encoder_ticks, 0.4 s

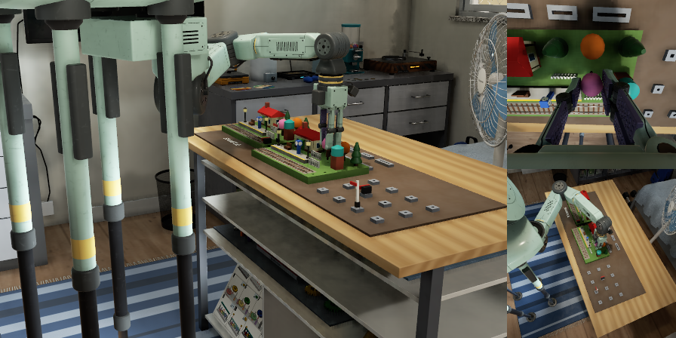R joints -36 99 79 124 76 94 -72, 572 -177 87, 0 0 -100, -29 -96 0, 31. Torso joints 619. Base. Camera -673 -1133 478, 68 67 -29, 70 -71 0
1637,3178,2950,3458,2915,3114,1229,31,619,0,0,2048

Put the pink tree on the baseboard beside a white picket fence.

1636,3174,2957,3461,2922,3109,1229,23,619,0,0,2048
